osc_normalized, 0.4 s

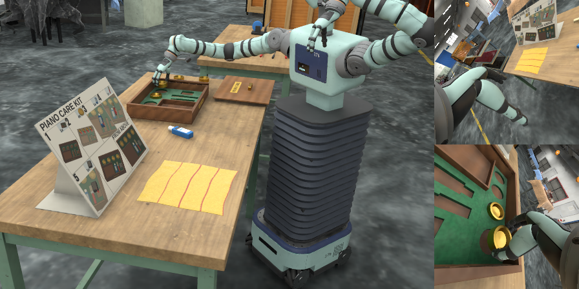R 532 -538 63, 5 -16 -99, 96 29 0, 49, tips 13 9 104, 18 70 105, 4 70 105. L 379 267 403, 1 -1 -100, -97 -26 -1, 81, tips 13 10 103, 18 -89 104, 3 -90 105. Base. Camera 1431 1215 725, -52 -73 -45, -83 56 4

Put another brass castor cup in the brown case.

[0.001, -0.002, -0.065, 0.000, 0.000, 0.000, 0.16, 0.000, 0.000, 0.000, 0.000, 0.000, 0.000, 0.000, 0.000, 0.000, 0.000, 0.000, 0.000, 0.000, 0.000, 0.000, -1.00, 0.000, 0.000, 0.000, 0.000, 0.000, 0.000, 0.000, 0.000, 0.000, 0.000, 0.000, 0.000]
